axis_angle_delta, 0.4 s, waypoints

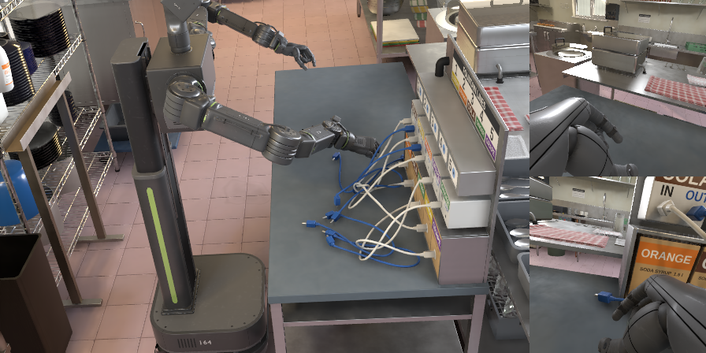R 638 5 55, 32 49 -81, 94 -29 19, 13, tips 13 22 105, 13 58 105, 5 37 62, -8 34 55, -18 33 50. L 451 350 231, 46 -55 -69, -77 -64 0, 17, tips 13 -19 104, 13 -60 105, 6 -37 62, -8 -33 56, -18 -33 50. Base. Camera 409 -1797 1178, -6 83 -55, 100 2 -9

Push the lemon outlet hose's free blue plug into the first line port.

right position: 2.6 -1.6 0.8; rotation: -0.76 -0.47 -0.45 16.5; gripper: 1.0; thumb: -0.1 0.0 0.0; index: 0.0 -0.2 0.0; middle: -0.1 0.0 0.0; ring: 0.0 0.0 -0.1; little: 0.1 0.0 0.0
left gripper: 1.6; thumb: 0.0 -0.1 0.0; index: 0.0 0.0 0.0; middle: -0.1 0.0 0.0; ring: 0.0 0.0 0.0; little: 0.0 0.0 0.0
base: 0.0 0.0 0.0
